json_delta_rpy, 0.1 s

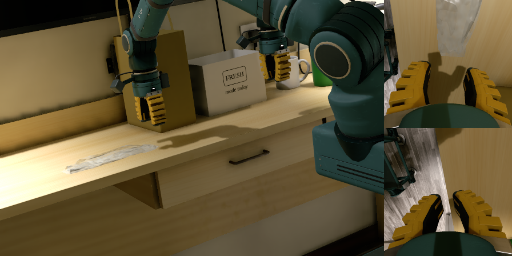R 560 -30 121, 0 0 -100, 100 0 0, 18. L 657 294 74, 0 0 -100, 100 0 0, 48. Camera -754 952 444, 85 -46 -26, -50 -85 -14

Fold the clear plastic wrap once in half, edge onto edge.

{"right": {"grip": 0.18}, "left": {"position": {"x": -18.4, "y": -7.8, "z": 8.9}, "grip": 0.53}}
